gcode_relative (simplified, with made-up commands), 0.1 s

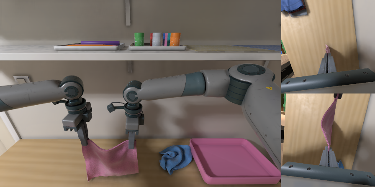R 549 42 1004, -2 7 -100, 100 3 -1, 3. L 548 244 1024, 2 2 -100, 100 -6 1, 3. Base. Head 0 25. Camera 148 1 1446, 90 0 -43, 0 -100 0

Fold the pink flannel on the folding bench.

T1 G91 G1 X0.0 Y0.0 Z0.0 A0.0 B0.0 C0.0 S0.0
T2 G91 G1 X0.0 Y0.0 Z0.0 A0.0 B0.0 C0.0 S1.4
